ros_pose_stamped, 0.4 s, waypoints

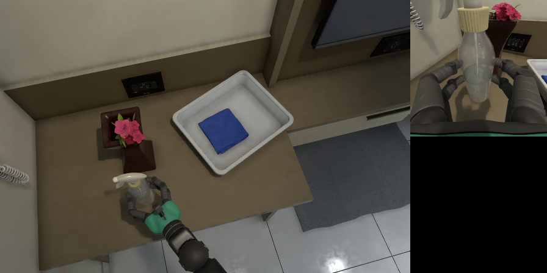R 339 858 192, 31 91 -26, 95 -32 0, 50, tips 18 -35 146, 18 31 146, -18 31 146, -18 -35 146. Camera 225 571 1078, 36 22 -91, 51 -86 -1
pose: {position: {x: 0.3387, y: 0.8576, z: 0.1923}, orientation: {x: -0.645, y: -0.463, z: -0.494, w: 0.355}}
gripper: {position: 0.0502}
thumb: {thumb_x: 0.0185, thumb_y: -0.0353, thumb_z: 0.1463}
index: {index_x: 0.0184, index_y: 0.0309, index_z: 0.1462}
middle: {middle_x: -0.0184, middle_y: 0.0308, middle_z: 0.1459}
ring: {ring_x: -0.0184, ring_y: -0.0354, ring_z: 0.1464}

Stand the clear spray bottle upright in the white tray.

pose: {position: {x: 0.3624, y: 0.8543, z: 0.1930}, orientation: {x: -0.645, y: -0.466, z: -0.494, w: 0.349}}
gripper: {position: 0.0357}
thumb: {thumb_x: 0.0184, thumb_y: -0.0160, thumb_z: 0.1416}
index: {index_x: 0.0184, index_y: 0.0006, index_z: 0.1360}
middle: {middle_x: -0.0184, middle_y: 0.0005, middle_z: 0.1355}
ring: {ring_x: -0.0184, ring_y: -0.0027, ring_z: 0.1365}
